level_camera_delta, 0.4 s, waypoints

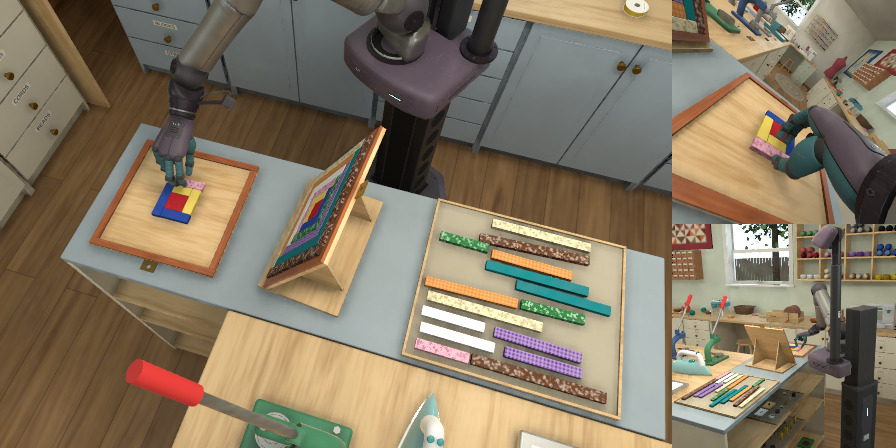R -343 970 619, -8 96 -28, -25 -29 -92, 24, tips 15 27 124, 24 67 125, 6 67 125, -10 40 66, -21 39 59. Base. Camera 1894, 1 89 45, 100 -1 0

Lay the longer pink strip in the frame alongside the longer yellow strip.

R561438460501500498495t500505499i500498501m500497500r500500500l501500499 B500500500
